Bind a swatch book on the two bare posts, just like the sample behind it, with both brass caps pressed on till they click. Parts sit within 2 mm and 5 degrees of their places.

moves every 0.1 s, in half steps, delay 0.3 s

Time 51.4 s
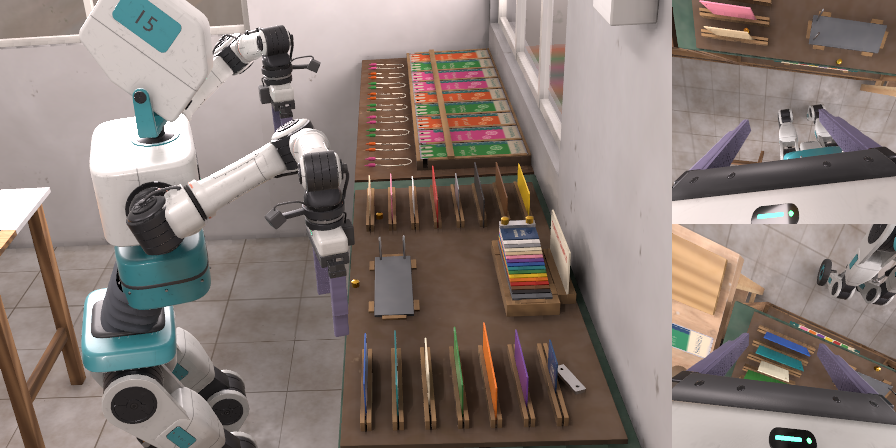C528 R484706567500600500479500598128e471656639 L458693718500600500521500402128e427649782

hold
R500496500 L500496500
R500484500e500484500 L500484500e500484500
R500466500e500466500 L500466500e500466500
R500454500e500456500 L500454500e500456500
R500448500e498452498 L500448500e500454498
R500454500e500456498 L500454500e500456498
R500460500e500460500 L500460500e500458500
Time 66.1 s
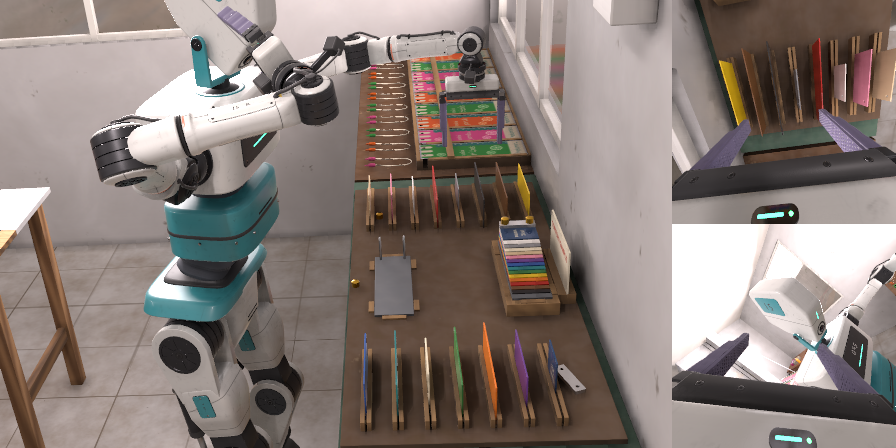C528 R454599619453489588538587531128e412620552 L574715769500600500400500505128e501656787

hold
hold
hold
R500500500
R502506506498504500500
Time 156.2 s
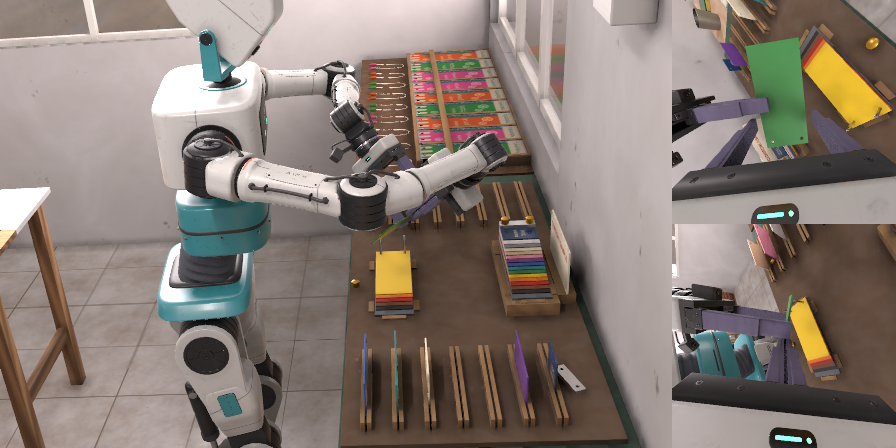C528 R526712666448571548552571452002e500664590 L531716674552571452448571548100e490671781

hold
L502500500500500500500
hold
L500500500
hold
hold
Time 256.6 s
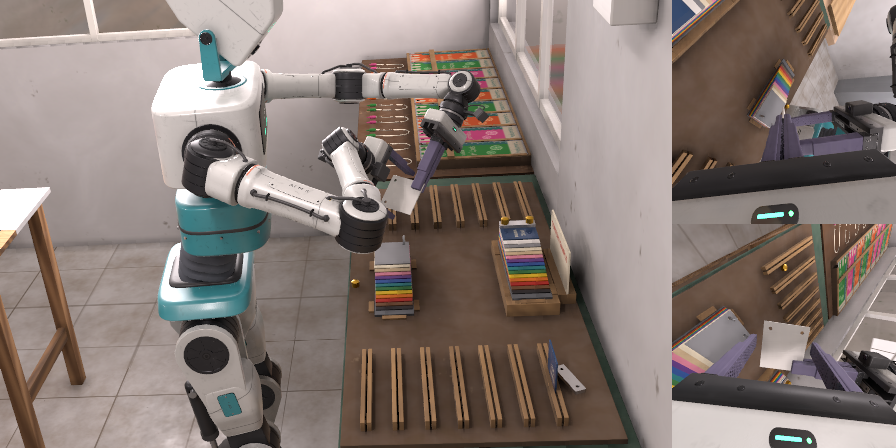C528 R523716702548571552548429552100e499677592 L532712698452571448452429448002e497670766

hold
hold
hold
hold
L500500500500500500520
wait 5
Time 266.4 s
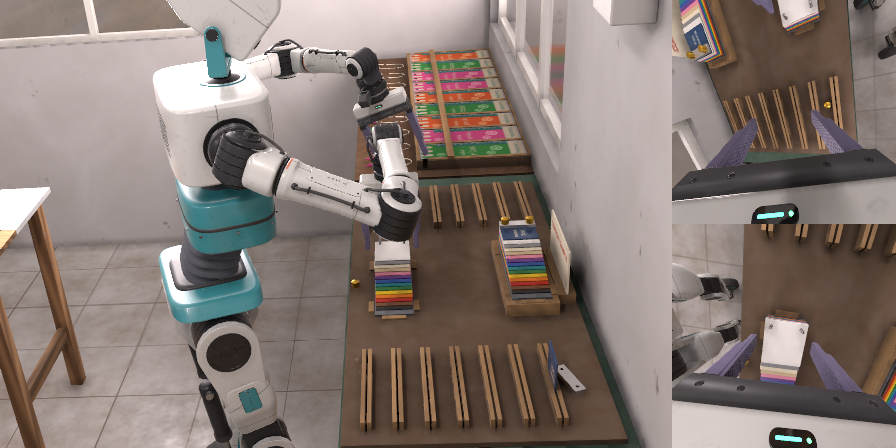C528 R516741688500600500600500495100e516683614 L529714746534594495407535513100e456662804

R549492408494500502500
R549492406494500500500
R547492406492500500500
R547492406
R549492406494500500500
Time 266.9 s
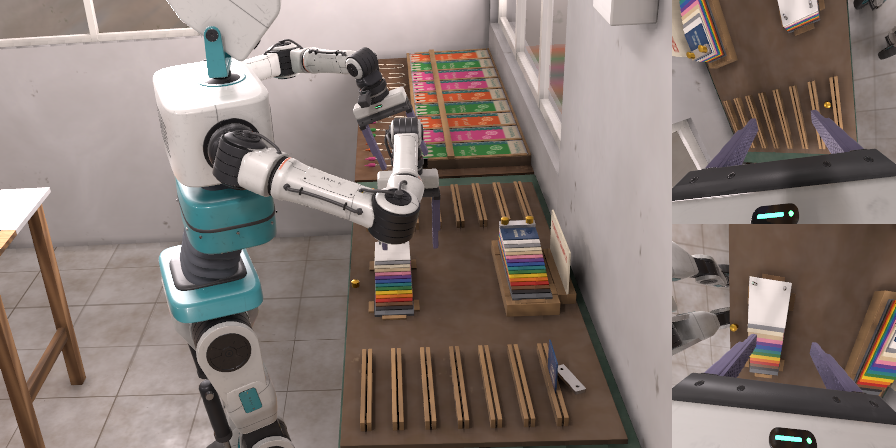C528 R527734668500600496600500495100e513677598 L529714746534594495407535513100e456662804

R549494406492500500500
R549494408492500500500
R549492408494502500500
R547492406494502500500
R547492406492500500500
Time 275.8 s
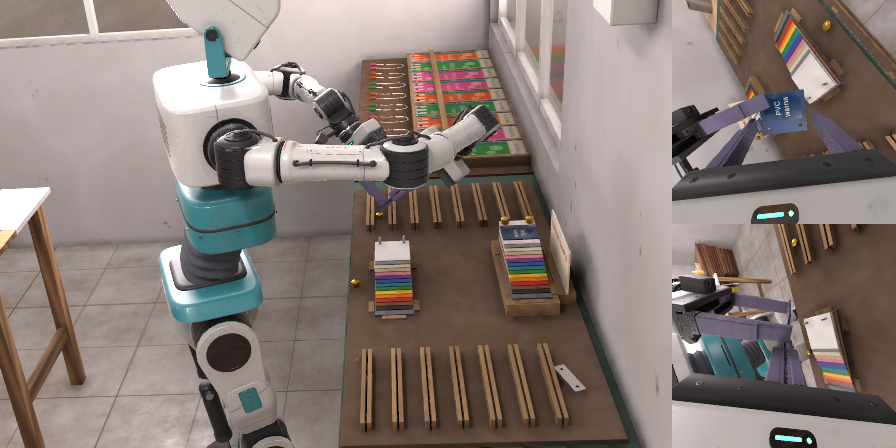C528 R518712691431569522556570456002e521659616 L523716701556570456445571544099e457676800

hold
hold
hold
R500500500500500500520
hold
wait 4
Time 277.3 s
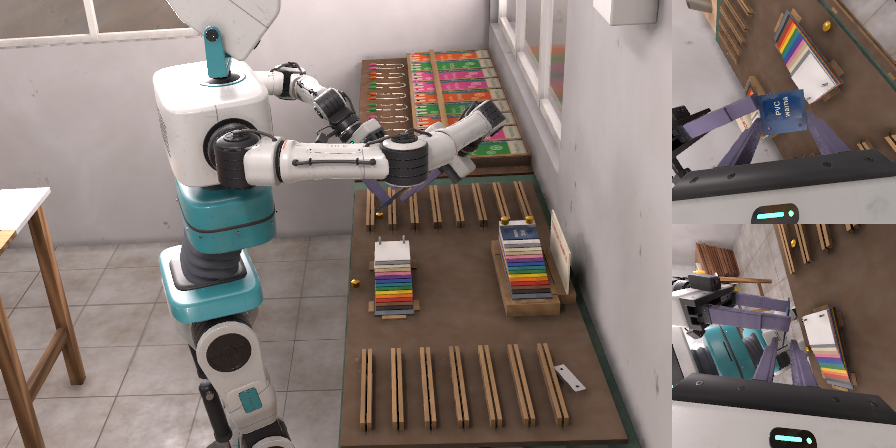C528 R522708687431569522556570456022e521657615 L523716701555571457443570543079e457675800

R549532412491520482500 L493528474511480526500
R549532410491520482500 L491530474513480528500
R549532410489520480500 L491530474511478528500
R549532410489520480500e470488445 L491530474511478526500
R551530410489520480500 L491528474511478526500e534498431
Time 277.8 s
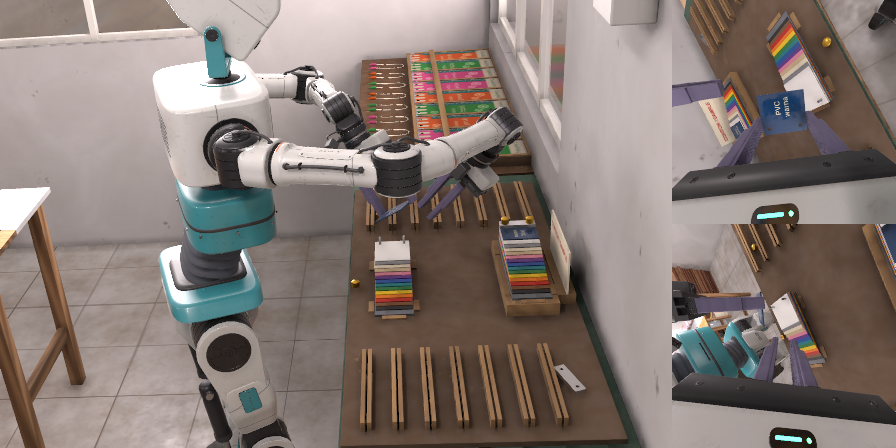C528 R536712665446580527557558442022e517655599 L521723695544585471423552537079e469675788

R551530410491520480500 L491526474511478526500
R549530408491520480500 L489526472511480526500
R549534406489520482500 L489528472511480526500
R551530408489520480500 L491524474509480526500
R549530410489520480540 L491524476507482524500
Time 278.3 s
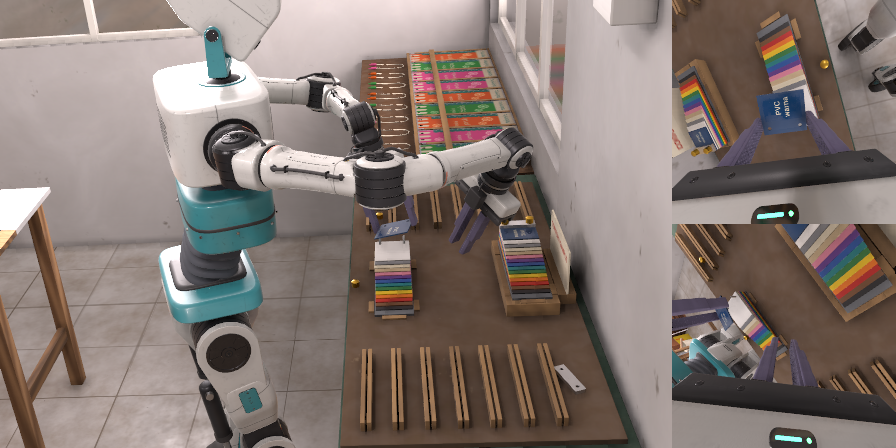C528 R550721640468591527553541426022e508652583 L518731687523597489406525523079e480674769

R549530408489520480540 L491518480507484518500
R551530408489520480540 L492512486506488512500
R549528408491520480540 L498506492502494506500
R549526406491520480540 L500502498
R549528406489520480530 L500500500500500500500
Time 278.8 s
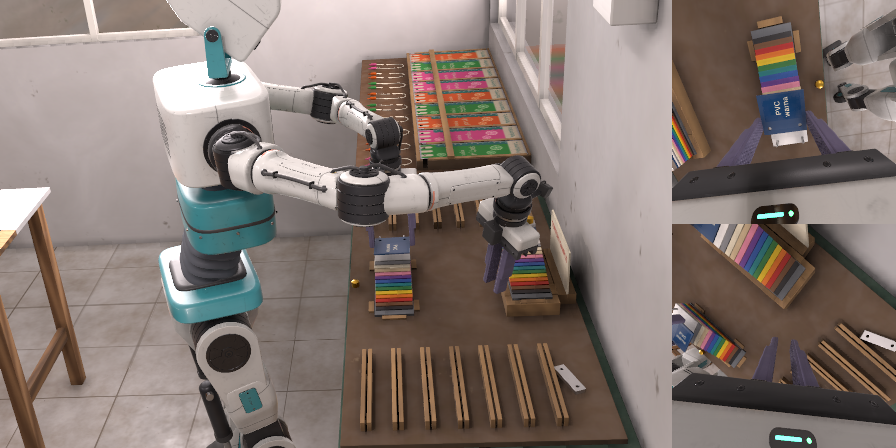C528 R564729614491597522544523413034e501655574 L516737681502600499400502507079e484675751

R551528408489520480500 L500500500
R549526410489520480500
R545524415491520480500
R536520431493516484500
R528514449494510488500
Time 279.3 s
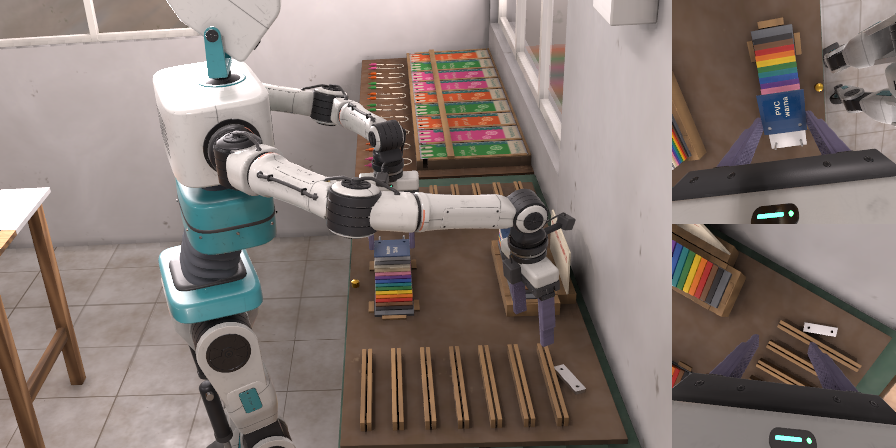C528 R578737588513598512529508405092e496657569 L516738680500600500400500506079e484676749

R517508471496506494500
R506504486498504496500
R502502496498502498500
hold
hold
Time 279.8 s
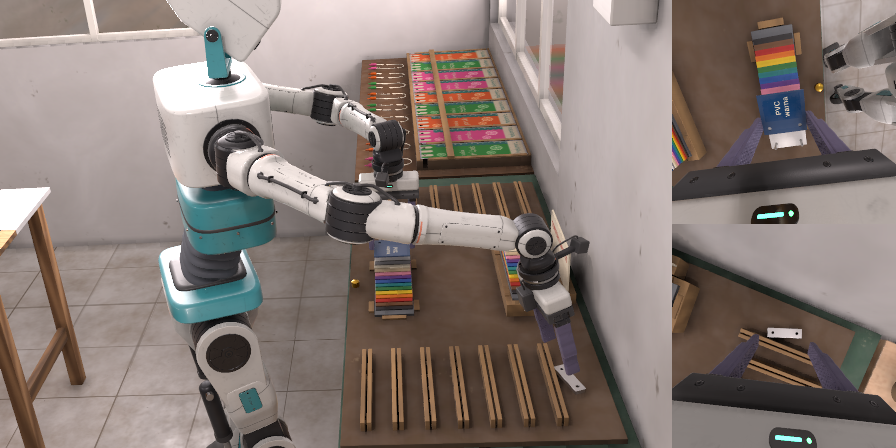C528 R586741573525597505518501402092e496660569 L516738680500600500400500506079e484676749

hold
hold
R508506502 L500500508
R518518507 L499502518
R522534509 L501502530
R522546507 L503502536
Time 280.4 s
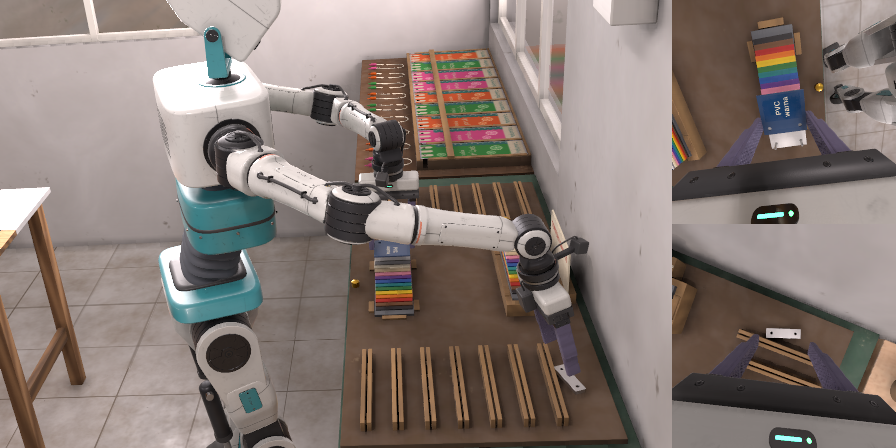C528 R586741573525597505518500402092e496660569 L516738680500600500400500506079e484676749

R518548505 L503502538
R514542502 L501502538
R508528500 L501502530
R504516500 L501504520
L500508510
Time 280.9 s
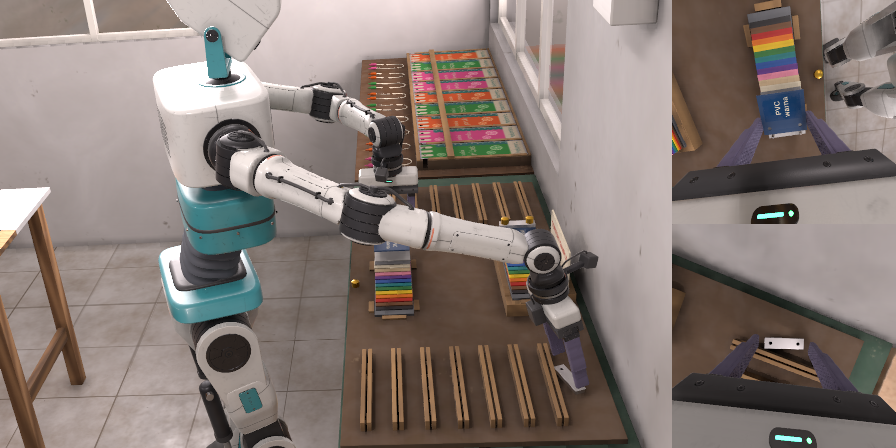C528 R591751575525597505518500402092e502665576 L516739688501600499400501506079e483676756

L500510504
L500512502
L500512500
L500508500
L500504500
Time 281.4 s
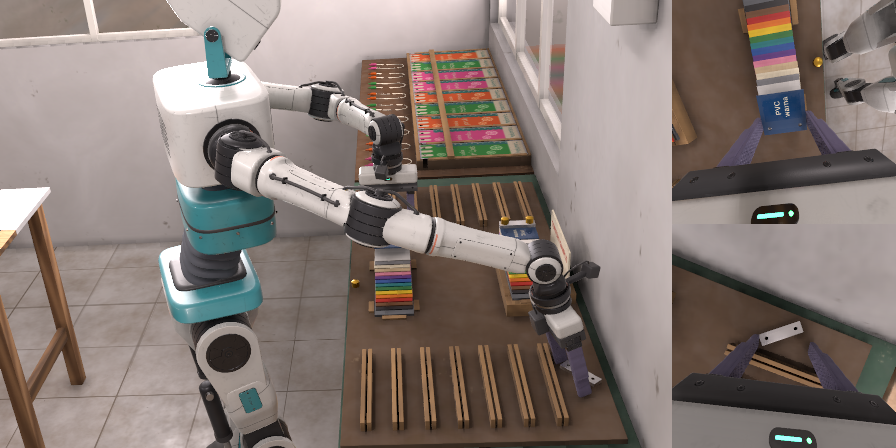C528 R593755575525597505518500402092e504667579 L516740693500600500400500506079e482677760

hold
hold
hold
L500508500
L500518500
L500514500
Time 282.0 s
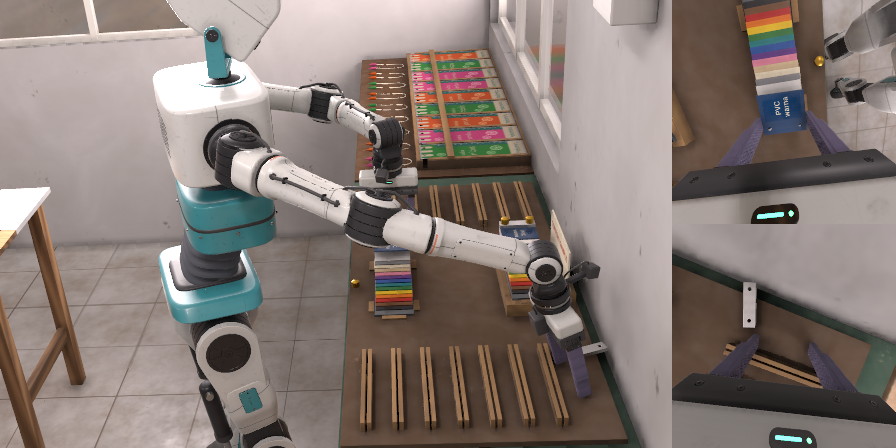C528 R593755575525597505518500402092e504667579 L516742693500600500400500506079e482678760

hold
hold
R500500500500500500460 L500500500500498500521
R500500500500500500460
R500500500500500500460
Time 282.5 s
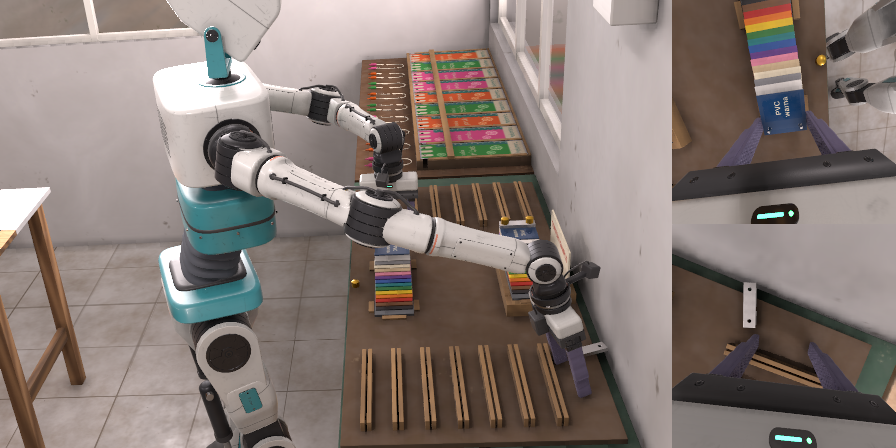C528 R593755575525597505518500402092e504667579 L516745693500600500400500506079e481680760

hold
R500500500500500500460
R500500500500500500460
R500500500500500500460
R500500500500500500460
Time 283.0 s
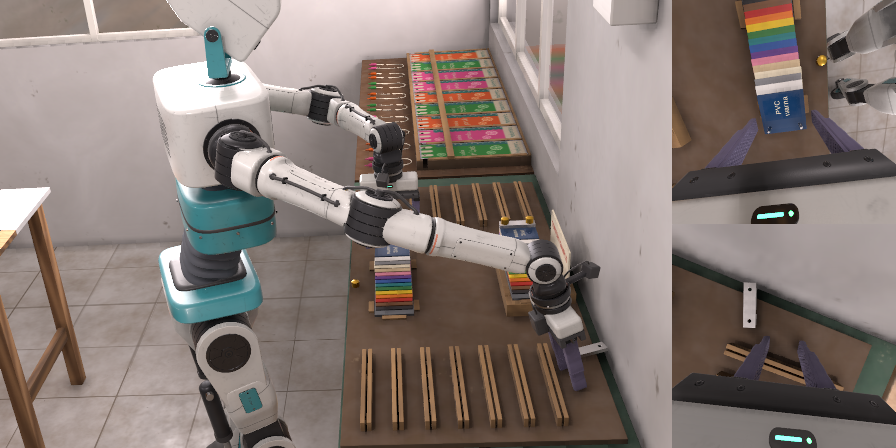C528 R593755575525597505518500402052e504667579 L516745693500600500400500505100e481680760

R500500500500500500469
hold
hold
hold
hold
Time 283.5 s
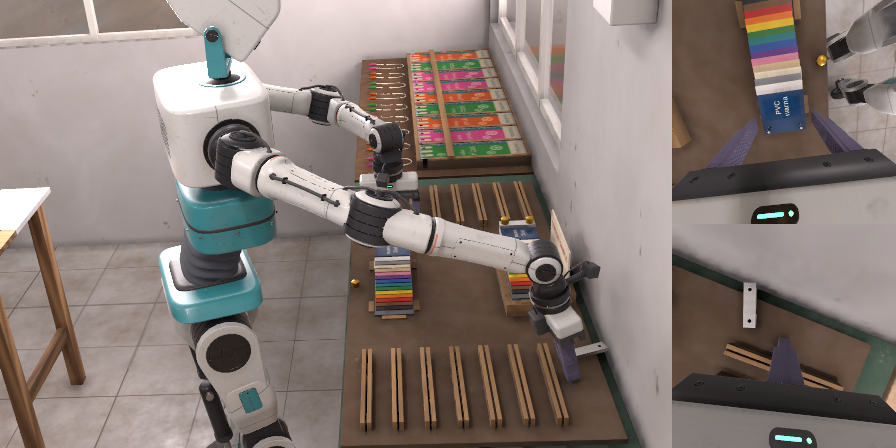C528 R593755575525597505518500402000e504667579 L516745693500600500400500505100e481680760

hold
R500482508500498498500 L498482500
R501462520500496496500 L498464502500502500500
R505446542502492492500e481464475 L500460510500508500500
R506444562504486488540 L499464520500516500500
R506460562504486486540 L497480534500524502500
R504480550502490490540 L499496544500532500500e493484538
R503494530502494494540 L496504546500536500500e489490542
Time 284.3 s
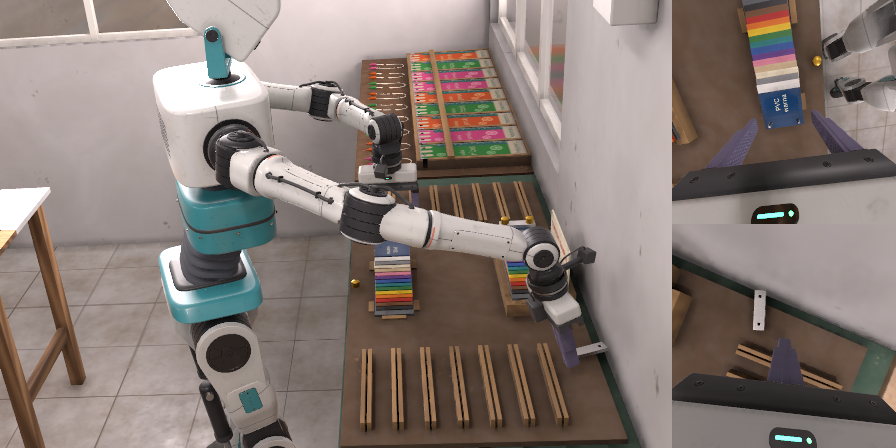C528 R593748580529596506521500402000e501663575 L516738694501600500400501508100e482677761

R502500514502496498523 L496504548500536500500
L496504548500536500500
L496504548502536500500
L496504550502536500500
L496504550500536502500
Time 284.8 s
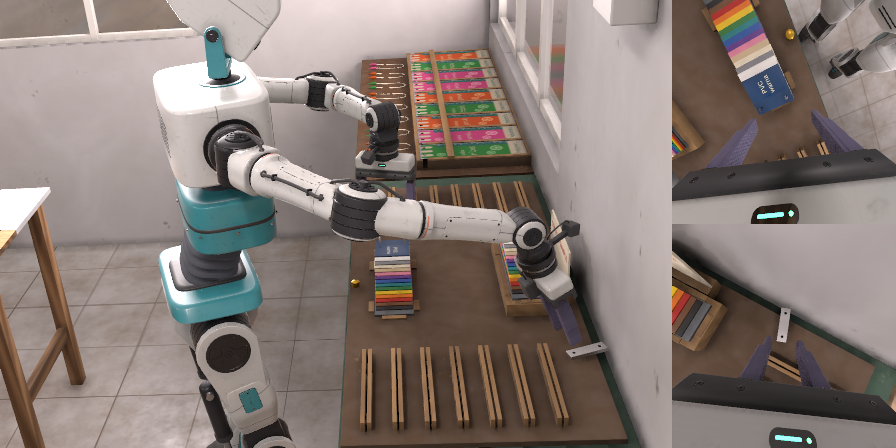C528 R594742591536593511530500405044e498660571 L515736706500600499407500537100e479674772

L496504548500536502500
L496504548500536500500
L496504548500538500500
L496504550500536500460
L496504550500536500460
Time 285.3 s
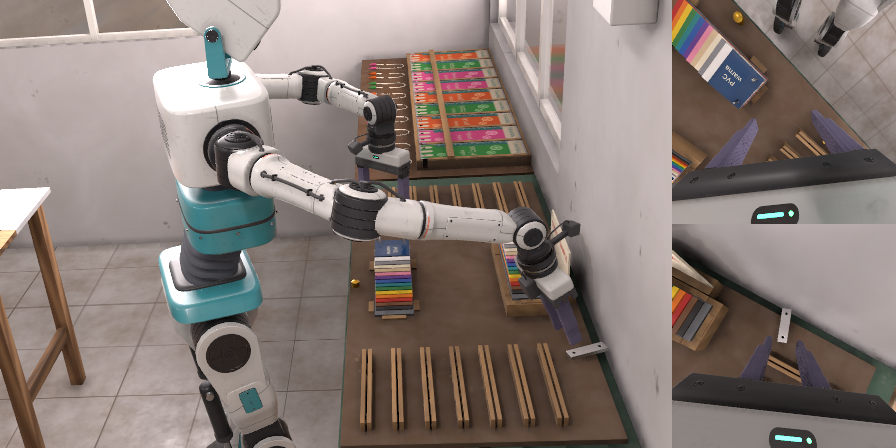C528 R594742591535593511530500405044e499660572 L514738720500600500426500567100e473673783

L494504548500536500460
L496502548500536500500
L496502548502536500460
L494504548502536500463
L496504548500536500500
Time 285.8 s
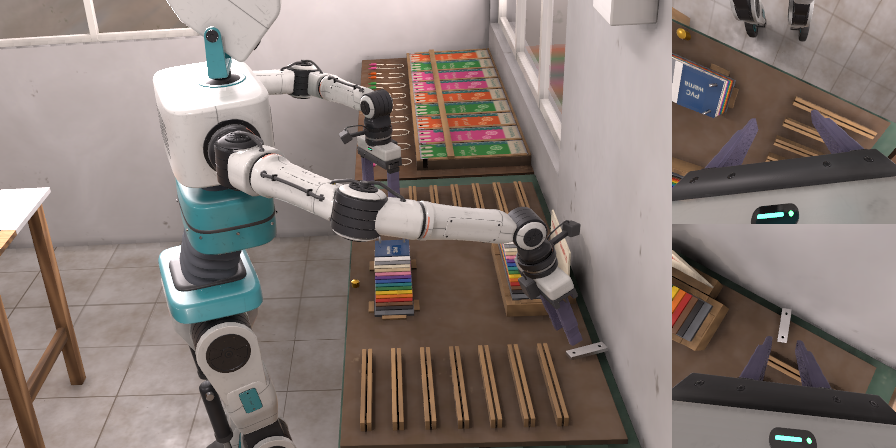C528 R594742591535593511530500405044e499660572 L512739733500600499454500589095e466672793

L496504548500536500500
L497504544500534500500
L497504536500528500500
L497502528500520500500
L497502518500512500500e492492508
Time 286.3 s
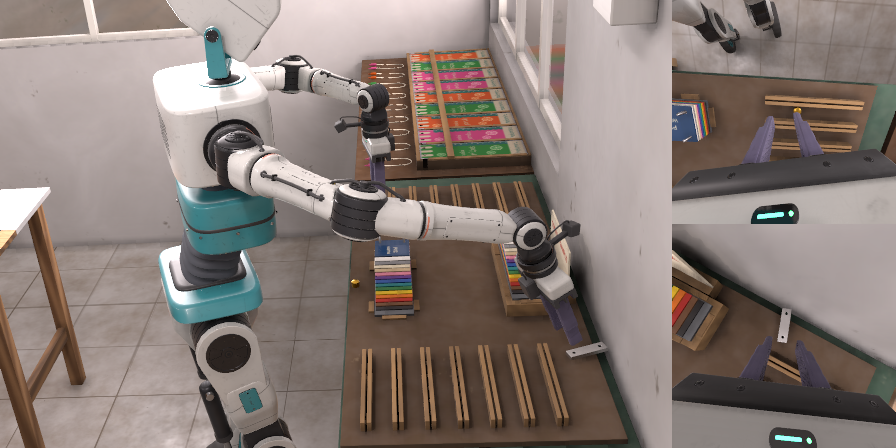C528 R594742591535593511530500405044e499660572 L511739747500600500488500599036e459671801

L500500510500506500500
R500500500
hold
hold
hold
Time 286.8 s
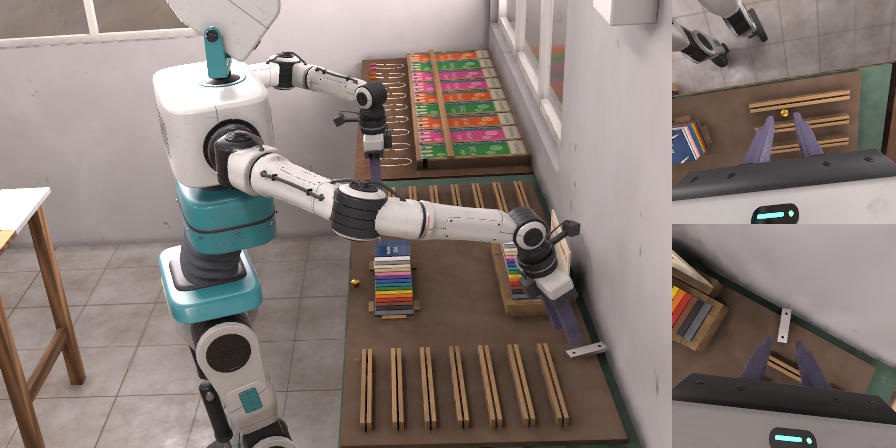C528 R594742591535593511530500405044e499660572 L510740754500600500505500600036e455669804

hold
R510508502 L506512498
R520518507500502498500 L512526498
R526534509 L512542498
R526544507 L506552498
R522546507 L502552500502500500500
R516540505 L502542500
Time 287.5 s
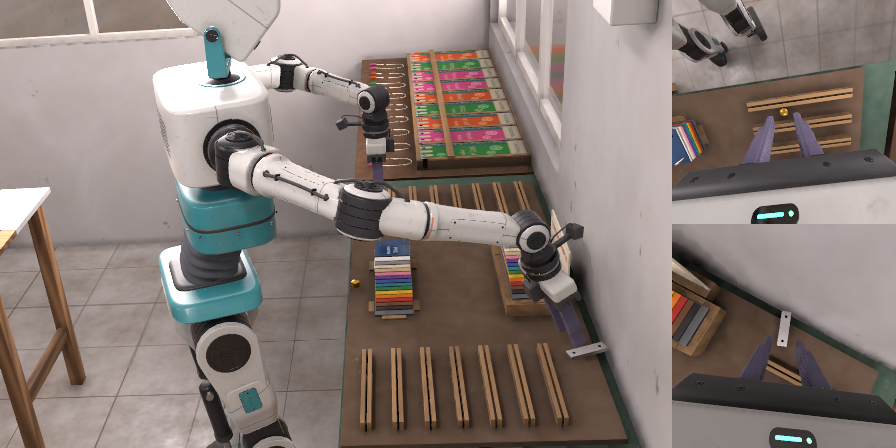C528 R597745592536593511529500404044e500661574 L512744753500600500505500600036e455671803

R510526502 L500528500
R506514502 L500514500
L500506500
R502502500
hold
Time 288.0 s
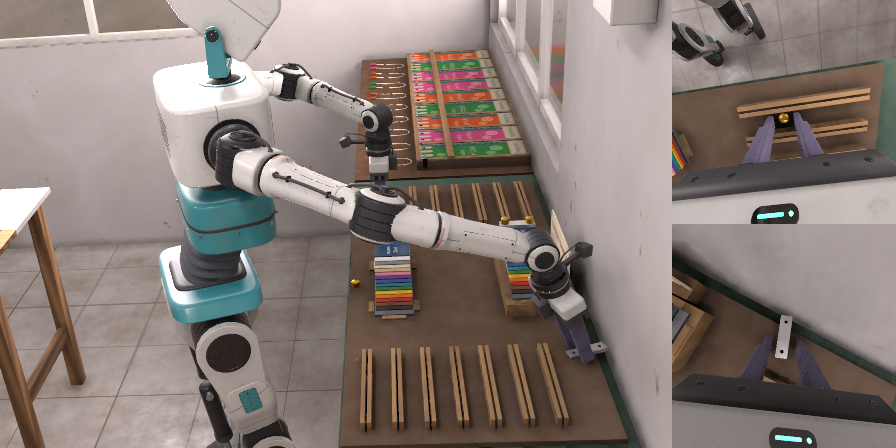C528 R601755594536593511529500404044e506667581 L513755753499600500505500600036e456676801

hold
R498500500500500500460 L500500500500500500464
R498500500500500500460
R500500500500500500460
hold
R500500500500500500475
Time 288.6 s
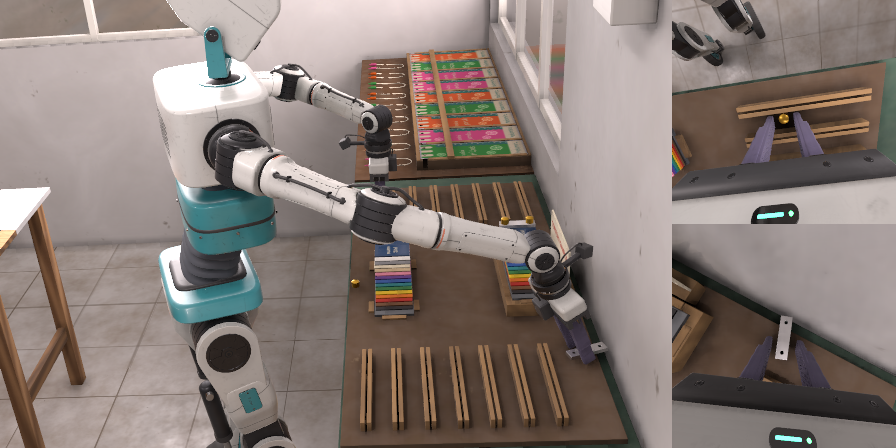C528 R602756594536593511529500404044e507668582 L513756753500600500505500600036e456676801

hold
hold
hold
R494486500 L500482500
R488466502 L500460500
R476436511500502500500 L500432500
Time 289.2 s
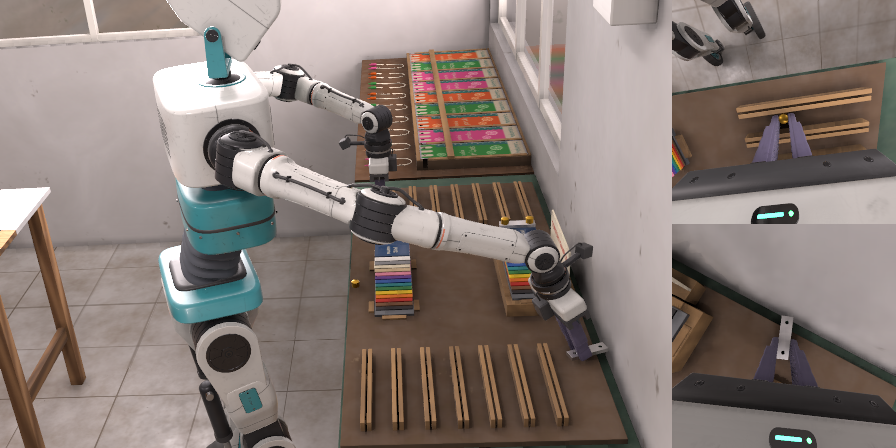C528 R602756594536593511529500404021e506668582 L513756753500600500505500600017e456676801

R459418527500504502500 L500414498500496500500
R446430548500504502500 L502416496500484500500e506462504
R440454568500506502500 L502432494500476502500e510468498
R435478578500508502500 L504458492500470502500e510480494
R431494580502508502500 L506482492500464500500e510494492
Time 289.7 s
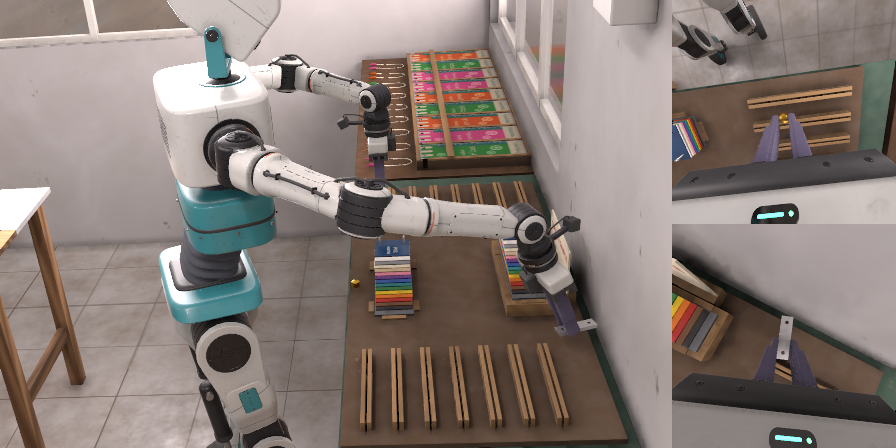C528 R595741598537592510527499404021e501660574 L513739753501600500502500600017e456671802

R429502580502508502500 L506494490500464500500e508496494
R431502580502508500500 L504498490500464500500e508500492
R433500580500508500500 L506500492500464500500e506502494
R433500582500508502500 L506502492500464500500
R431502580500508502500 L504500490500464500500
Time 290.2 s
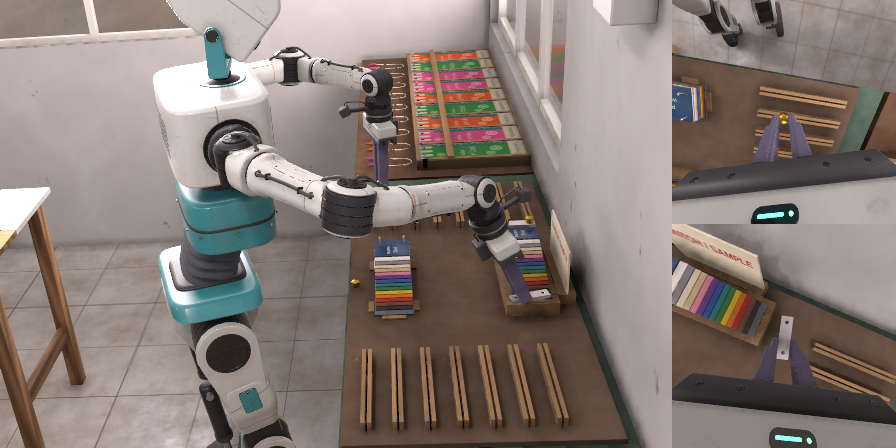C528 R576737619537593507520499402021e494656568 L514731751500600500471500596017e459666801

R431500580502508502500e527494527 L504500490500464500500
R431500580502508502500 L504500492500464500500
R433500578500508500500 L504500492500464500500
R433502578500508500500 L506500490500464500500
R433502580500508502500 L506500490500464500500
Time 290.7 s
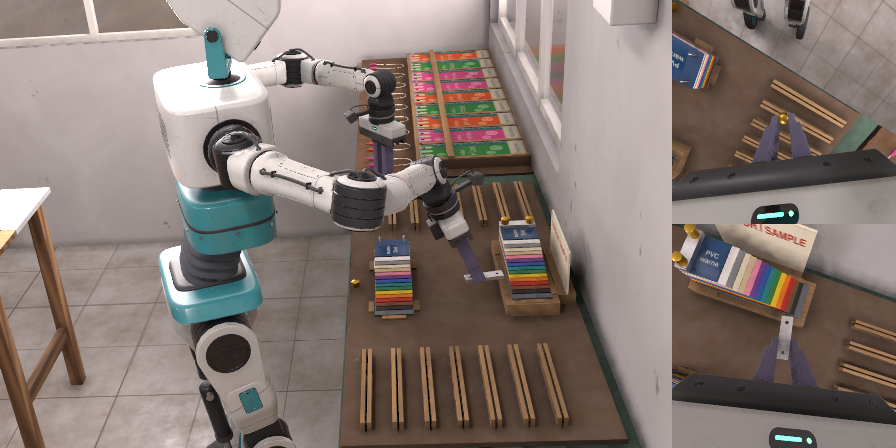C528 R556737641538593504512500401021e499656572 L516731748500600500439500579017e461667799

R433502580500508502500e550500572 L504500492500464500500
R433500580502508500500e547498578 L504500492500464498500
R431500578502508500500 L506500490500464498500
R431500578500508502500 L504500490500464500500
R433500578500508502500 L504500492500462500500
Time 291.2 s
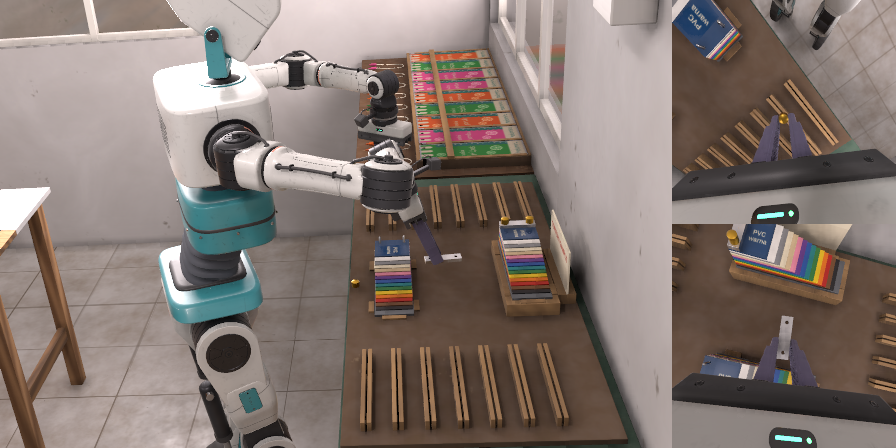C528 R538737663538593501504499400021e511656587 L517731746499600500415500553017e463668798

R435500576500506500500e526508605 L504500492500464500500
R446500564500506500500 L504500492500468500500
R456500551 L504498492500472500500
R471500533502502500500 L502500494500480500500
R485500518502502500500 L502500496500486500500
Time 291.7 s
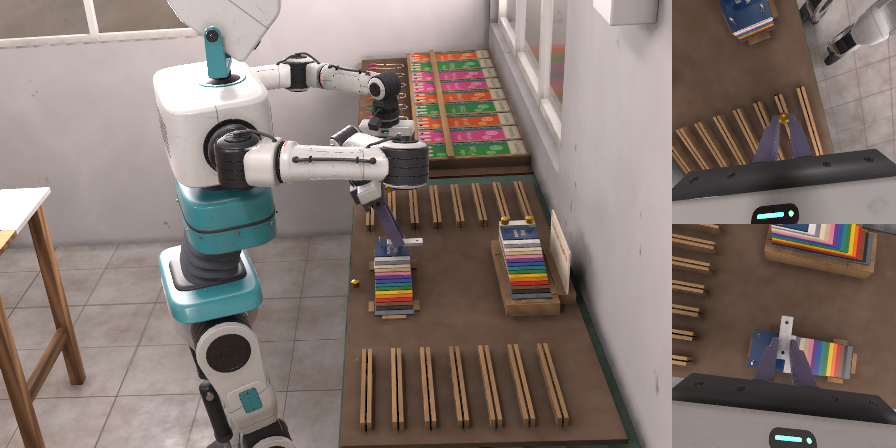C528 R519737684538593498497500400021e521659614 L518732743500600500402500520017e464669796

hold
R498500502 L500500500
L500500500500500500500
hold
hold
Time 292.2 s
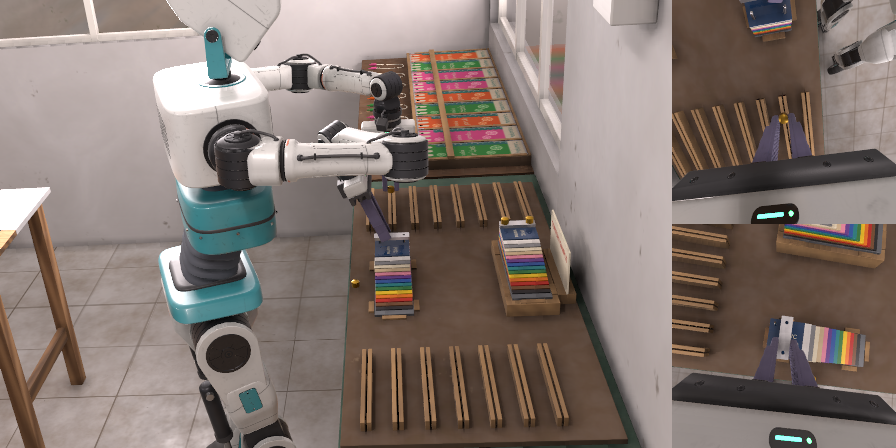C528 R513737691537593498495500400021e522660626 L519731742500600500400500506017e465669794

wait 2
R500502508
R501502516
R501502522
R501502524
R501504516
R502508508500500500500
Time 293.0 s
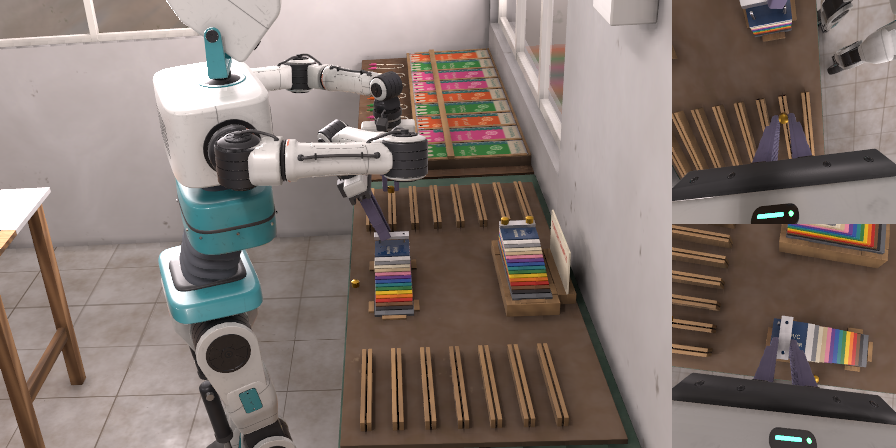C528 R513737693537593498495500400021e522661628 L519731742500600500400500506017e465669794

R502512502
R500512500
R500508500
R500506500
hold
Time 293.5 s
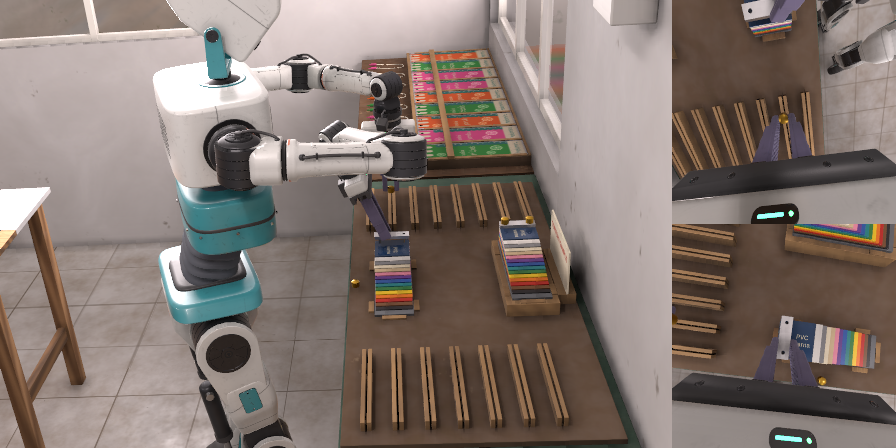C528 R514739696537593498495500400021e521662631 L519731742500600500400500506017e465669794

hold
hold
R500506500
R500512500
R500512500
R500510500500500500515
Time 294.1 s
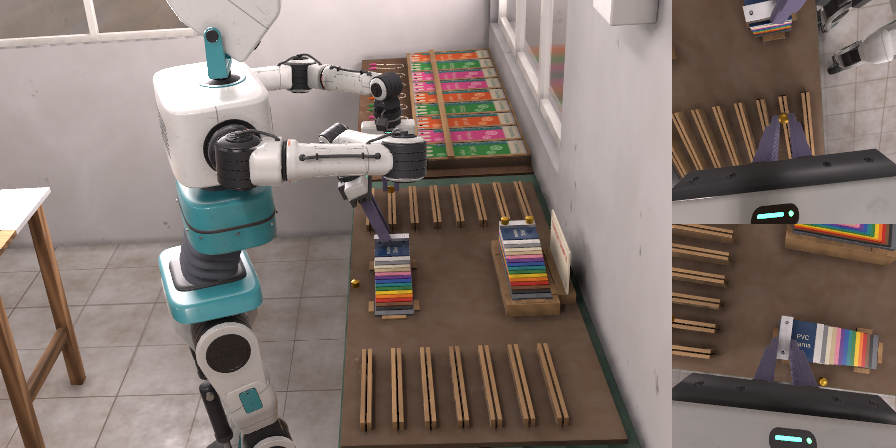C528 R513741696537593498495500400021e521663632 L519731742500600500400500506017e465669794

hold
hold
hold
hold
hold
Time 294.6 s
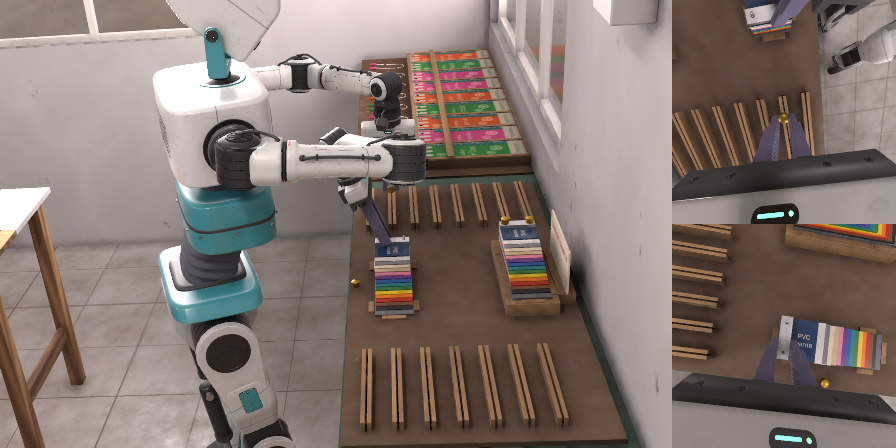C528 R514743696538593498495500400021e521665632 L519731742500600500400500506017e465669794

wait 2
R498474498500498500500
R496450496498494502500
R494456492496484504500
R490480486496474506500e501474474
R487494482496468506500
